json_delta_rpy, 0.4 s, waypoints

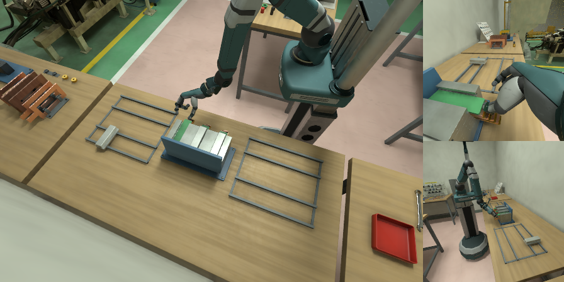R 546 279 108, 22 68 -70, 96 -29 3, 30, tips 12 16 124, 15 79 125, 6 43 74. Base. Camera 315 807 842, 10 -49 -87, -98 -18 -1

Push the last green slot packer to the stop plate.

{"arm": {"position": {"x": 2.8, "y": 0.8, "z": -0.8}, "rotation": {"roll": 0.0, "pitch": -0.2, "yaw": -0.2}, "grip": 0.33, "thumb": {"thumb_x": 5.8, "thumb_y": -0.3, "thumb_z": 0.7}, "index": {"index_x": 0.0, "index_y": -1.4, "index_z": 0.0}, "middle": {"middle_x": 0.0, "middle_y": 0.0, "middle_z": 0.1}}}
